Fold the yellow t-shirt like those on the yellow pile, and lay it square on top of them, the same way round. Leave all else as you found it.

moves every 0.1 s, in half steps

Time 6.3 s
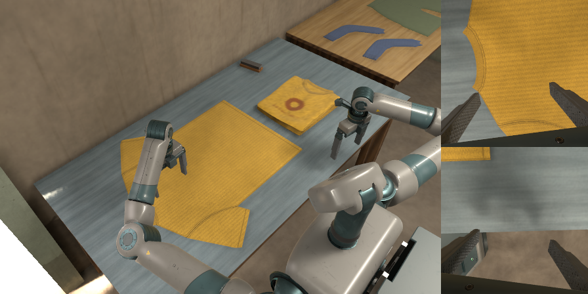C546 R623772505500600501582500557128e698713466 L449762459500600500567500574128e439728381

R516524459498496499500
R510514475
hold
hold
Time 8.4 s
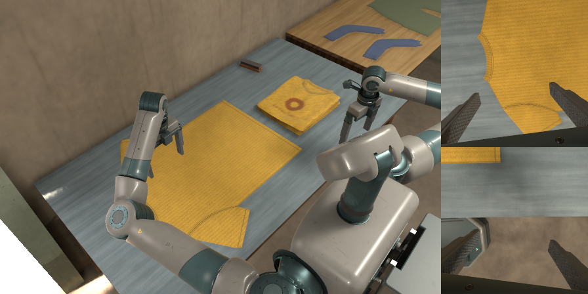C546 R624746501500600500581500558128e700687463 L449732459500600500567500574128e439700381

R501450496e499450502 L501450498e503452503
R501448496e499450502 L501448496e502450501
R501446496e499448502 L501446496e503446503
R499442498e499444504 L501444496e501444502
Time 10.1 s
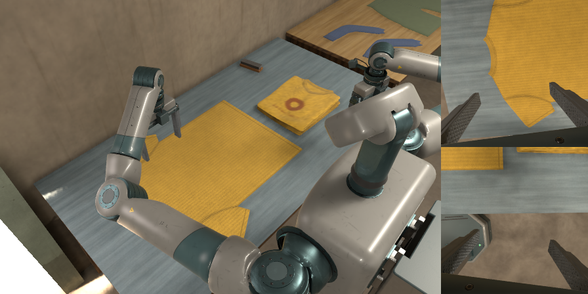C546 R624725501500600500581500558128e700663463 L449712459500600500567500574128e439677381

B509475500
B512464500
B515455500
L505498505 B517449499
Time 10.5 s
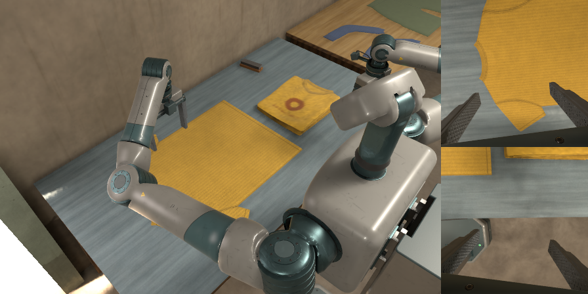C546 R630725515500600500581500558128e706663477 L455712473500600500567500574128e445677395

B519444499
B520442500
B520441500
B519443499
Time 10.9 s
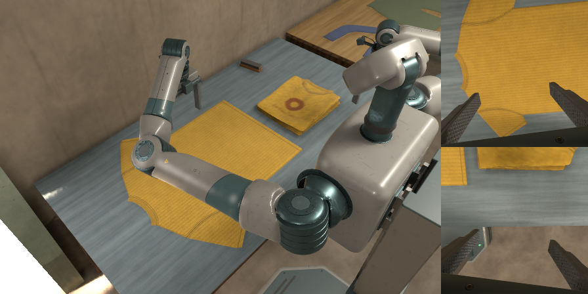C546 R641725539500600500581500558128e717663501 L466712497500600500567500574128e455677420

B517447499
B515454500
B513462500
B510472500
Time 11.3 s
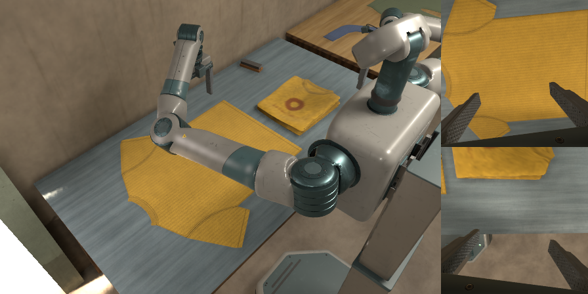C546 R651726559500600499581500558128e726663520 L475712518500600499567501574128e464677439

B506483500
B502493500
hold
hold
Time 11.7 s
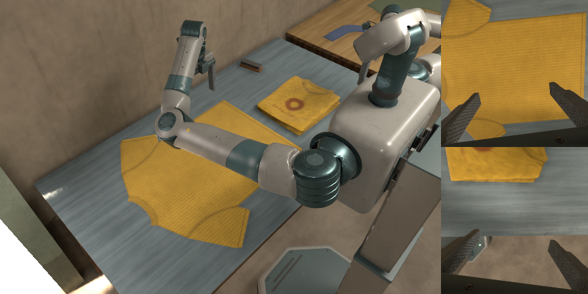C546 R652725563500600500581500558128e728663524 L476712521500600500567500574128e466678443

hold
hold
hold
hold
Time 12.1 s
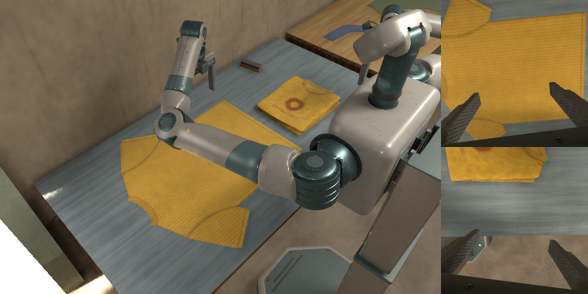C546 R652725563500600499581500558128e727663524 L477712522500600500567500574128e466677444

hold
hold
hold
hold
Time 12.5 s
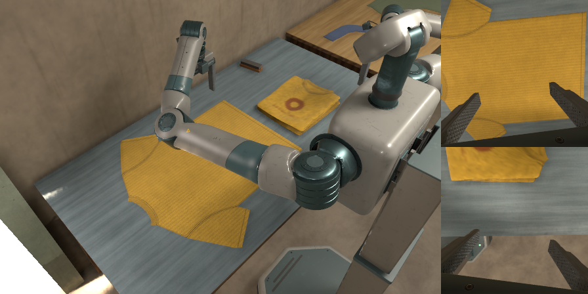C546 R652725563500600500581500558128e727663524 L477712521500600500567500574128e466677444

hold
R491506496500500500460 L503510487500498500460e493500489
R480514495500498500460 L506522476500498500460e483498474
R465528493500498500460 L510538458500496500460e471498454
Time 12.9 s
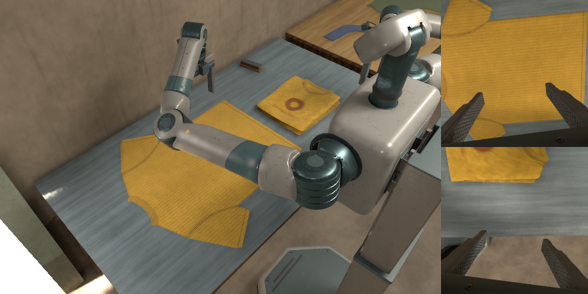C546 R651727563500600500581500558088e727663526 L477714520500600500567500574099e465677442

R452538492500498500460 L512550445500494500460e464494441
R440548493500498500460 L516562434500492500460e459488430
R436554492500496500460 L517568429499490498484e458476426
R433556489 L518570425499490498500e462482427
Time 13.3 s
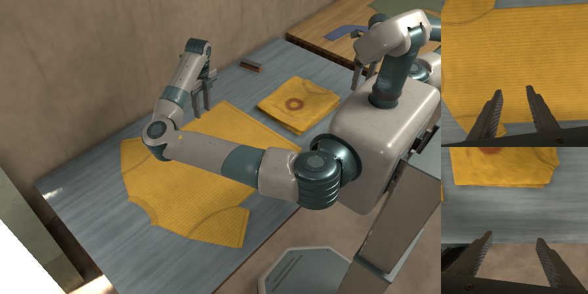C546 R641735562501600499580500559065e721663534 L479724510499600500564501577044e458675430

R434556484502496501479 L519570423499490498500e469504428
R433554480502496501500 L523570422499490498500
R430550479501496502500 L525570423501490498500
R432550477501496502500 L527570423499490498500
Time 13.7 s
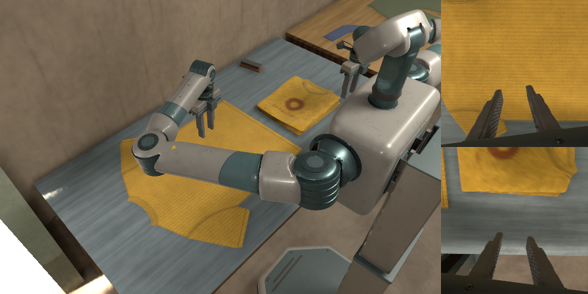C546 R630745560501600500579500561044e712663545 L483736497499600500559500581044e453678418

R432550477 L525570423499492498500
R433548474500496500500 L527568421499492498500
R435546472 L526566417500490500500
R438544469501496502500 L525564415500490500500
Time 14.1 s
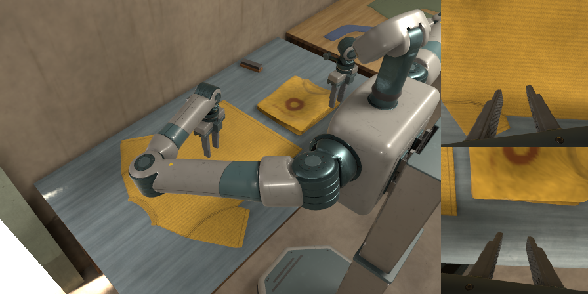C546 R618754556501600499578500563044e700665557 L488749484500600500554500584044e451687407

R439542466501496502500 L525562415500490500500
R438540462 L524558417499490498500
R436536461500496500500 L526556419499490498500
R433534458500496500500e409520549 L526556417499492498500
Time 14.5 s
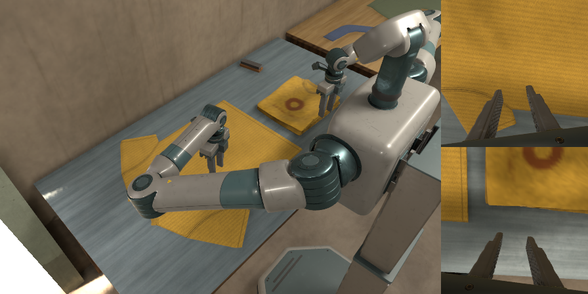C546 R607761550501600500576500565044e686669565 L492760470500600500549500587044e451694395

R432534454501496502500e402520544 L527556412500492500500
R431534450501496502500e401524540 L527554412500490500500
R432534447 L527554412500488500500
R432534447500496500500 L526550409500486500500
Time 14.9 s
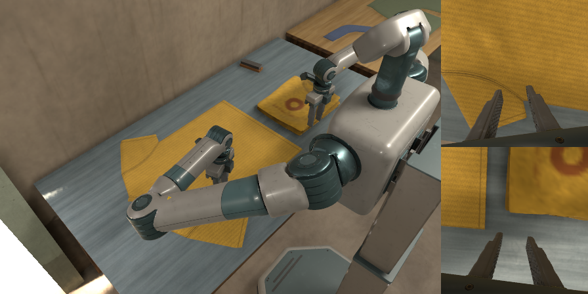C546 R595768542500600500575500566044e669673572 L496769455500600500544500590044e453699382

R432536447500496500500 L525548407500486500500
R437536448500496500500 L527544404500486500500
R441538449501496502500 L527542406500486500500
R447540448501496502500 L532542409499484498500
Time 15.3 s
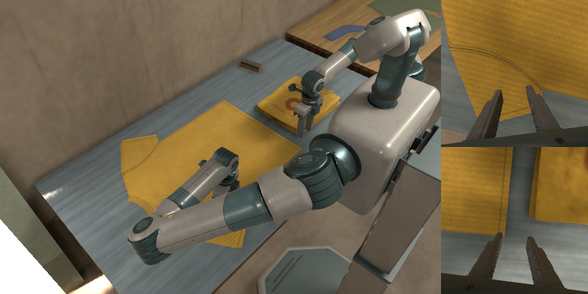C546 R583774533501600500573500568044e652681576 L501778439499600500536500593044e455703367

R452544451501496502500 L537542414499486498500
R461548454500496500500e423542498 L542538423500488500500
R470550458e437540496 L542534433500490500500
R479544466 L542526448
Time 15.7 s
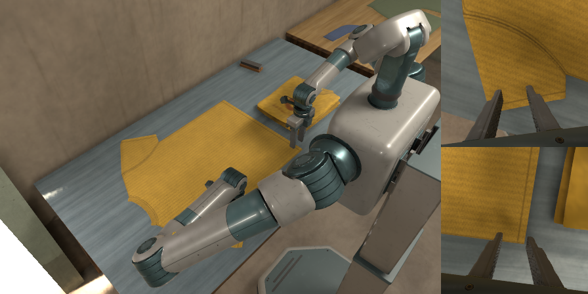C546 R576783525501600500572499570044e638688576 L507785425500600501528500596044e460707356

R487534474501498502500 L535518460500496500500
R494520485 L523510477
L512504489
R501502498
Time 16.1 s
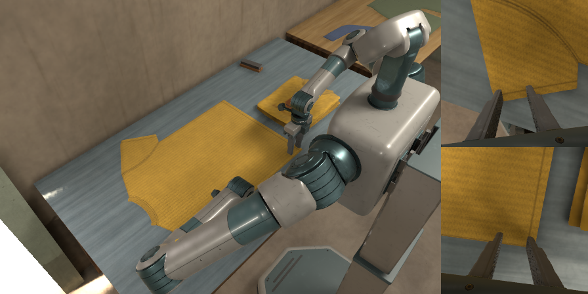C546 R574788522500600500571500570044e634692575 L512788420500600501526499596044e462709352

hold
hold
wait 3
R504500501 L502498499
hold
